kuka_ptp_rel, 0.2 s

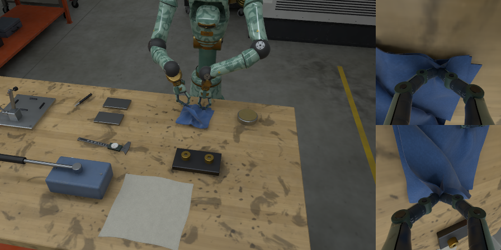R joints 26 16 -32 89 39 -81 -56, 409 -46 951, 18 37 -91, 0 93 37, 0, tips 0 -4 95, 0 6 95. L joints 54 23 -95 89 44 -69 -13, 351 33 892, 17 0 -98, 0 100 1, 0, tips 0 4 95, 0 -4 96. Torso joints 549. Camera 1512 157 1829, -73 -13 -67, -17 99 0

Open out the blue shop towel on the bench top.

R: PTP_REL {A1 -0.07, A2 0.03, A3 0.00, A4 0.12, A5 -0.02, A6 -0.01, A7 0.04}
L: PTP_REL {A1 0.94, A2 0.81, A3 0.52, A4 2.31, A5 0.64, A6 -1.63, A7 0.39}
L: GRIP(0.1)
